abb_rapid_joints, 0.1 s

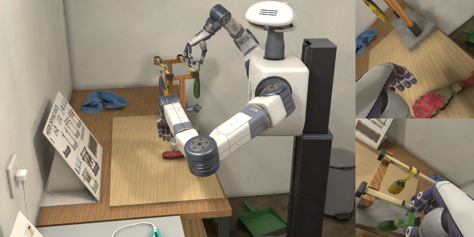R joints 140 87 -89 138 101 -98 52, 335 -311 306, -1 0 -100, 100 1 -1, 24, tips 14 28 125, 22 59 125, 4 76 126, -13 77 122, -27 79 109. L joints 68 42 -71 119 83 -64 -10, 430 34 73, 0 0 -100, -14 99 0, 69, tips 15 -5 124, 21 -89 125, 4 -89 125, -13 -90 122, -28 -91 108. Torso joints 606. Base. Camera 336 1701 827, 4 -93 -37, -100 -4 -2
T_ROB_R: MoveAbsJ [139.7,87.1,-89.4,138.2,101.1,-98.3,51.7], vmax, fine, tool0;
T_ROB_R: g_MoveTo 24.4;
T_ROB_R: Set_thumb [14.3,27.9,124.7];
T_ROB_R: Set_index [22.4,58.6,125.4];
T_ROB_R: Set_middle [3.5,76.1,125.5];
T_ROB_R: Set_ring [-12.9,77.2,122.1];
T_ROB_R: Set_little [-27.3,78.5,109.4];
T_ROB_L: MoveAbsJ [67.6,41.6,-71.1,118.8,82.7,-64.1,-9.5], vmax, fine, tool0;
T_ROB_L: g_MoveTo 69.0;
T_ROB_L: Set_thumb [15.5,-4.9,124.4];
T_ROB_L: Set_index [20.6,-88.7,125.2];
T_ROB_L: Set_middle [4.0,-89.0,125.4];
T_ROB_L: Set_ring [-12.5,-89.6,121.6];
T_ROB_L: Set_little [-27.9,-90.8,108.3];
Set_torso [606.4];
Set_base [0.0,0.0,0.0];

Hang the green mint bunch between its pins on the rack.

T_ROB_R: MoveAbsJ [139.6,86.7,-89.5,138.1,100.8,-98.6,52.3], vmax, fine, tool0;
T_ROB_R: g_MoveTo 9.7;
T_ROB_R: Set_thumb [17.3,42.5,121.0];
T_ROB_R: Set_index [20.8,45.9,120.5];
T_ROB_R: Set_middle [3.5,76.8,125.5];
T_ROB_R: Set_ring [-13.0,77.9,122.1];
T_ROB_R: Set_little [-27.5,78.6,108.7];
T_ROB_L: MoveAbsJ [67.3,41.5,-71.2,118.5,82.5,-63.9,-9.8], vmax, fine, tool0;
T_ROB_L: g_MoveTo 68.8;
T_ROB_L: Set_thumb [15.8,-4.3,124.7];
T_ROB_L: Set_index [20.5,-88.0,125.3];
T_ROB_L: Set_middle [4.1,-89.1,125.0];
T_ROB_L: Set_little [-27.9,-91.7,108.3];
Set_base [0.0,0.1,0.0];
